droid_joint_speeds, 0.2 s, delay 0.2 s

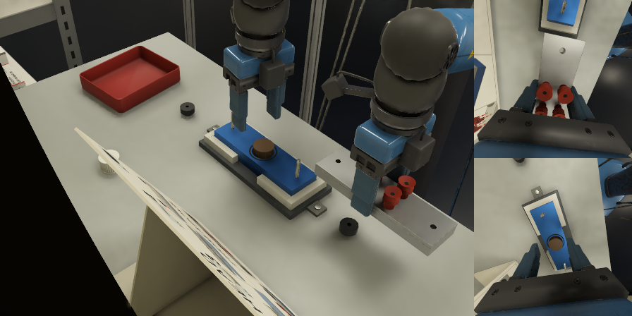R joints -30 11 96 0 -106 -48, 444 -8 103, 0 0 -100, -98 22 0, 54. L joints 2 3 106 0 -109 86, 446 227 107, 0 0 -100, -100 4 0, 56. Torso joints 819. Base. Camera 920 455 608, -51 -54 -67, -73 68 1

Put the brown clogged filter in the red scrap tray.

[-0.07, 0.03, -0.09, 0.00, 0.05, 0.06, 0.43, 0.01, 0.00, 0.00, 0.00, 0.00, -0.01, 0.51, 0.000, 0.000, 0.000, 0.00]
